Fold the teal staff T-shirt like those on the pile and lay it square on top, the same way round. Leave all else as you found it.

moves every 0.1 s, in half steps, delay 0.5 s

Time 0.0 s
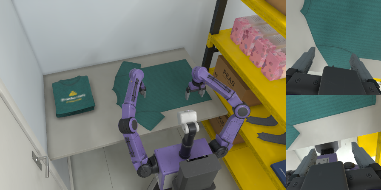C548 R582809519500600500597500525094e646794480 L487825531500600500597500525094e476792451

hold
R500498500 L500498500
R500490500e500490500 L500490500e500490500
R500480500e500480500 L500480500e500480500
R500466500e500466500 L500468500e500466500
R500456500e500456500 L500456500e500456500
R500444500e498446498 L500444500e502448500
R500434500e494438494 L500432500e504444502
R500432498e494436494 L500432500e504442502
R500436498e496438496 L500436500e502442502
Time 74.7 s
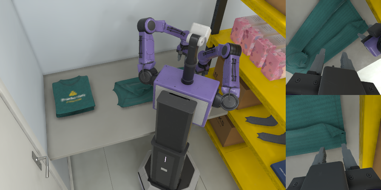C548 R606835588500600500596500530043e623723529 L570798597500600500580500440043e503703565

hold
hold
hold
hold
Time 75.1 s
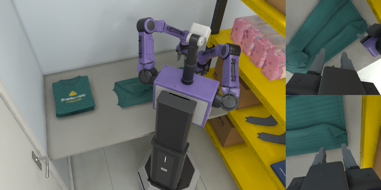C548 R604835588500600500595500531043e623723530 L569798597500600500581500441043e503703565

R502502500 L502508518502490500500
R504506500500500502500 L502518536506482502500
R506510500 L504528554508474502500
R510512500 L506536564508472502500
R510512500498500502500 L511540572510470502500
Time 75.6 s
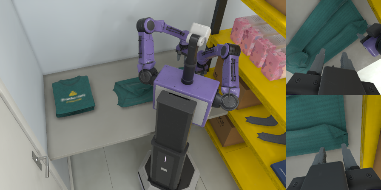C548 R604835589500600500595500531043e623723530 L569798597500600500581500441043e502703565

R512514498498500504500 L513546576510470502500
R510516498 L517550580510468502500
R512518498500500504500 L519556582510470502500e560542536
R512518498500500504500 L525560580510468502500e562550538
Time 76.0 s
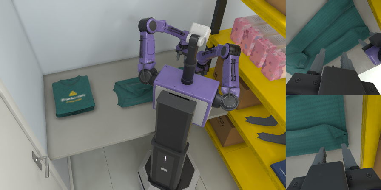C548 R604836589500600500595501531043e623724530 L569801602499600502586502449043e505704566

R514518500498500504500 L527564578510470502500
R514518498498500504500 L533568574510470502500
R514520498498500504500 L534570570510470502500
R514518498500500504500 L540572564510470502500
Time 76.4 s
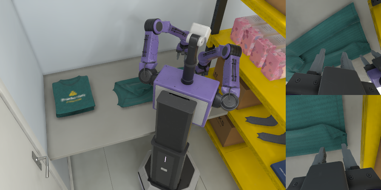C548 R606838588498600499595502531043e625725531 L571808614497600507593505464043e514707570

R514520498500500504500 L542572558512470502500
R514518500500502504500 L544572550512470502500
R514518500498502504500 L546570544512470502500
R512516500498502504500 L548568536510470502500
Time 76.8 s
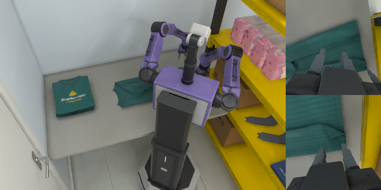C548 R608841588495600498595505531043e628728531 L576820628494599511598508482043e527718577

R510516498498500504500 L548566530510470500500
R510514498 L546562522510468500500
R510514498500500504500 L544558518510470502500
R508512498 L540552512510470502500
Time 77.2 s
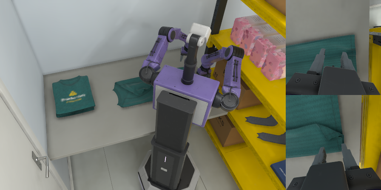C548 R610844588493600498595507530043e630729532 L582830636491599514599510497043e536727579

R508512500 L536546508510472502500
R506520500 L526542506508478500500
R504528500 L518540504
R504534500 L510538504
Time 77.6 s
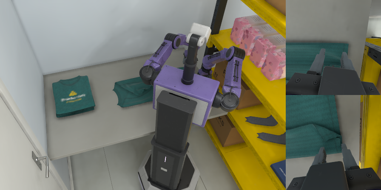C548 R612847588491600497595509530043e633732533 L590841641486597518598511517043e547744580

R504534500 L506536502
R504530500 L506530502
R502524500 L504524502
L502516502
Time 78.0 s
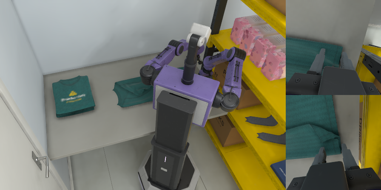C548 R614850588490599497595510530043e634734533 L595848642483597520595511530043e552755579

R500508500
hold
hold
R498504498498500500496 L498504500500500500495
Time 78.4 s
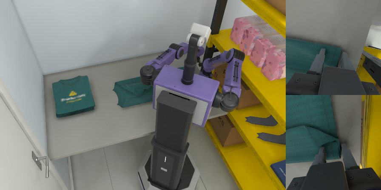C548 R614855588490599497595510530043e634738535 L596853642483597520595510530043e553761578

R496502498498500500491 L496502500500500500491
R492502498 L492502498
R492502498500500500493 L492502498500500500492
R492502498 L492502498
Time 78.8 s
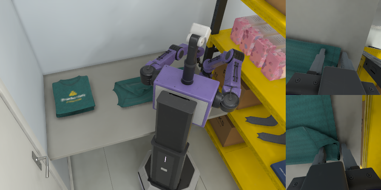C548 R614855588490600497595510530043e634738535 L596854642483597520595510530043e553762578

R492502496500500500495 L492502498500500500496
R492502496 L492502498
R492502496500500500495 L492502498500500500495
R492502498 L492500500
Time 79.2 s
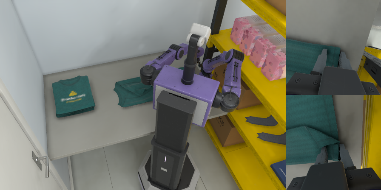C548 R613855588490599497595510530028e634738535 L595854642483597520595510530026e553761579

R492502498500500500495 L492502500500500500495
R492502498 L492500500
R492502498500500500496 L492502498500500500495
R490502498 L492502498
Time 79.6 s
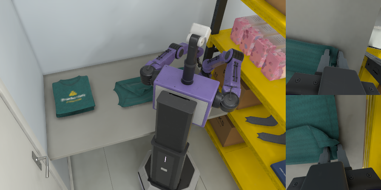C548 R612855587490599497595510530018e633738535 L594854642483597520595510530018e553760579

R490502498500500500497 L492502498500500500496
R492502498
R494502498 L494502500
hold
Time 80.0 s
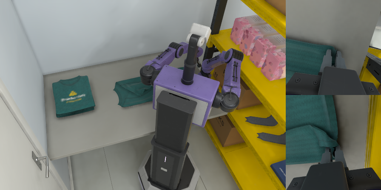C548 R611855587490599497595510530010e633738535 L593854641483597520595510531010e552758579

hold
hold
hold
hold
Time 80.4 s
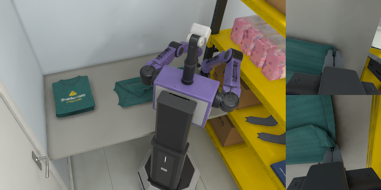C548 R610855587490599497595510530006e632737535 L592854641483597520595510530007e552756579

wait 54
Le492504508
Le476506518
Le470512526
Le462516530
L500502502500500500500e458520528
Le460526528
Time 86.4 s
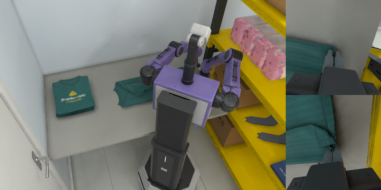C548 R610855587490599497595510530006e632737535 L592854641483597520595510530007e552756579

Le458530526
Le460532524
Re500502500 L498502502e460536522
Le462542520
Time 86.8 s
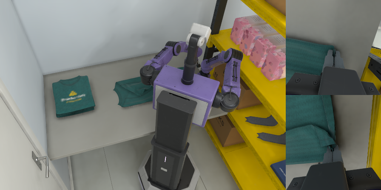C548 R610855587490599497595510530005e632737535 L592854641483597520595510530007e548757582

Le466542516
Le464548512
Le470554510
Re520508498
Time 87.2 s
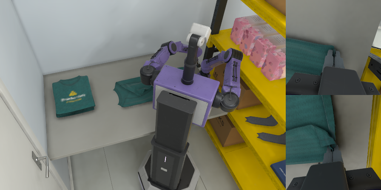C548 R610855587490599497595510530005e632737535 L592854641483597520595511530007e540762587

Re546522496
Re566532492
Re578544487
R500502500e580554485
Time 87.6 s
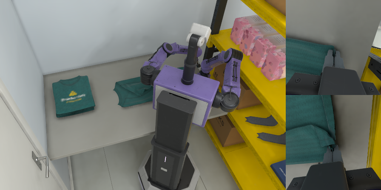C548 R610855587490599497595510530005e632737535 L592854641483597520595510530007e536767589

R500502500500500500500e580562481 L500502502
Re578574479
Re572582477
Re566586474
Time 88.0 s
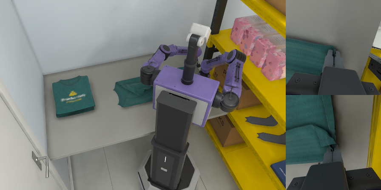C548 R610855586490599497595510530005e640741534 L592854641483597520595510530007e533772590

R502500502e556586474 L498500500
R502500502500500500500 L500502500
L502500502
hold
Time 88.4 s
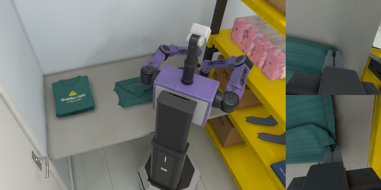C548 R609855586490599497595511530005e649748532 L592854641483597520595510530007e533772590

hold
hold
hold
Re486484506
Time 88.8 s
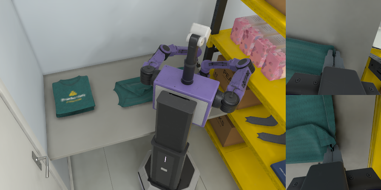C548 R609854586490599497595511531005e654753530 L591854641483597520595510530007e533772590

R500502500e466462512
Re450448516
Re438440516
Re434446516
Re438454512
hold
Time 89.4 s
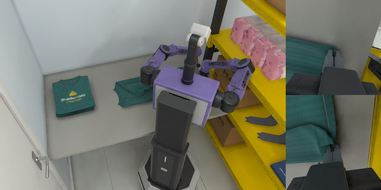C548 R609854587489599497595511531005e652751531 L592854641483597520595510530007e533772590

hold
hold
hold
hold
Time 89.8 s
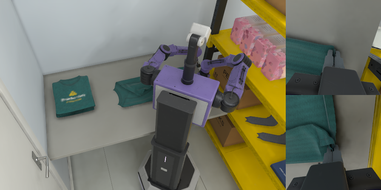C548 R609855586489599497595511531005e643743534 L592854641483597520595510530007e533772590

hold
R490490496 L490490496
R478478492502500498500 L478478492
R466466488 L466466488
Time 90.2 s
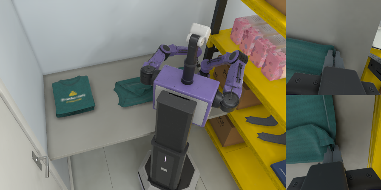C548 R609854587489599497595511531005e640741534 L592854641483597520595510530007e533772590

R458458486 L456458486502500498500
R450452484502500498500 L450452484
R450450484 L450452484
R462462488 L464464488
L478478492
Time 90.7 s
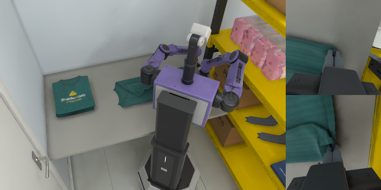C548 R607853586490599497595511531005e638738534 L590852640483596520595510530007e529769592

R492492496
hold
hold
hold
